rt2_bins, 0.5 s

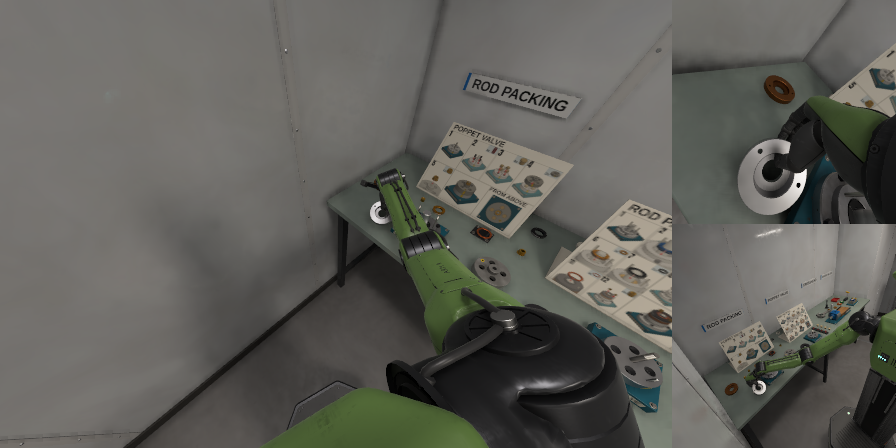R 631 -500 51, 0 1 -100, 64 -77 -1, 21, tips 13 29 124, 21 65 125, 4 65 125, -12 63 120. Base. Head -26 49. Camera 121 -35 684, 59 -29 -75, -44 -90 0

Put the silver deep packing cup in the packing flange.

0 129 127 127 128 128 128 196 129 127 128 128 130 129 128 129 128 127 129 129 128 128 128 128 128
